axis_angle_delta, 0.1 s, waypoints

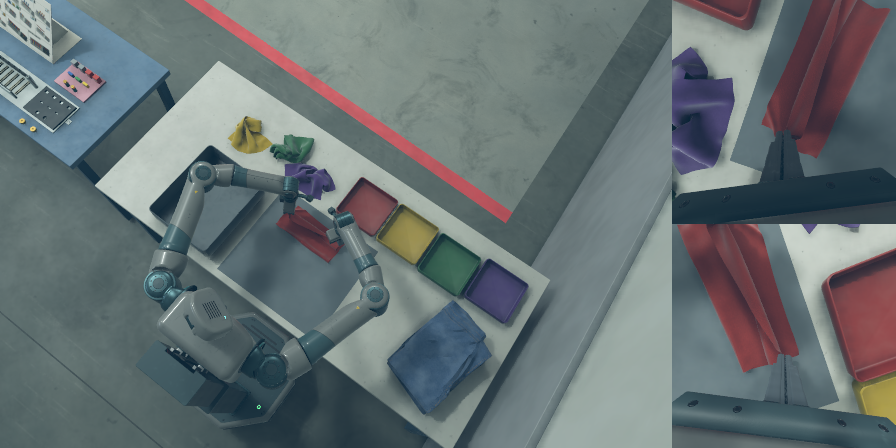R 679 -108 853, 0 0 -100, 87 -49 0, 1. L 672 152 843, 0 0 -100, -87 -50 0, 1. Base. Camera 52 -410 2976, 30 16 -94, 59 -81 5

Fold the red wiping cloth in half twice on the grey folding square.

right position: -1.5 0.0 3.1; rotation: 0.00 0.01 1.00 5.0; gripper: 0.2
left position: -1.1 0.1 2.3; rotation: 0.00 0.01 -1.00 5.0; gripper: 0.2
base: 0.0 0.0 0.0
